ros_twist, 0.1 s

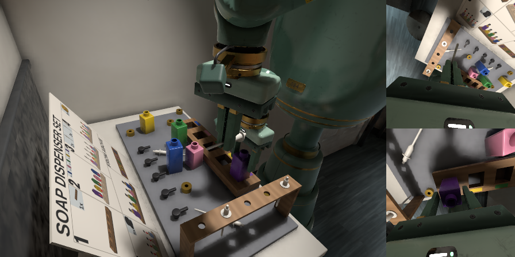R 333 43 103, 0 0 -100, 5 -100 0, 56. L 489 141 282, 0 1 -100, 34 -94 -1, 3. Base. Camera 687 368 493, -42 -73 -54, -88 48 4

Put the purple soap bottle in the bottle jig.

right_twist: {linear: {x: 0.003, y: 0.001, z: 0.055}, angular: {x: 0.00, y: 0.00, z: 0.00}}
right_gripper: {position: 0.056}
left_twist: {linear: {x: 0.000, y: 0.000, z: 0.000}, angular: {x: 0.00, y: 0.00, z: 0.00}}
left_gripper: {position: 0.000}
cmd_vel: {linear: {x: 0.000, y: 0.000}, angular: {z: 0.00}}
